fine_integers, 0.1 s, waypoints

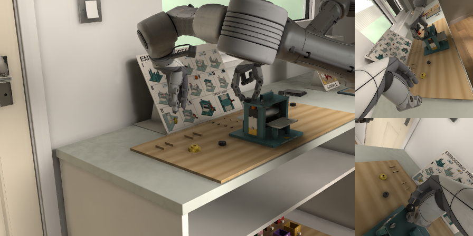R 586 72 914, 0 -1 -100, 91 41 -1, 21, tips 15 31 134, 26 67 135, 8 70 135, -11 47 60. L 567 402 958, 0 0 -100, -50 87 0, 29, tips 15 -28 134, 25 -74 135, 7 -74 135, -12 -74 131. Base. Camera -283 1229 1281, 69 -67 -29, -70 -71 -3
58598,7234,91428,17025,26338,-203,2116,1533,3109,13444,2634,6705,13504,764,6986,13549,-1076,4700,6015,56747,40196,95762,-8057,30362,-49,2946,1486,-2800,13402,2463,-7353,13492,688,-7378,13515,-1181,-7393,13109,0,0,0

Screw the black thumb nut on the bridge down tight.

58688,7070,91705,8947,30095,-117,2964,1443,2768,13434,2524,7310,13499,776,7357,13551,-1072,4535,6647,56749,40308,95773,-7946,30367,-21,2946,1488,-2876,13358,2463,-7410,13501,688,-7453,13507,-1183,-7387,13112,-8,-2,4
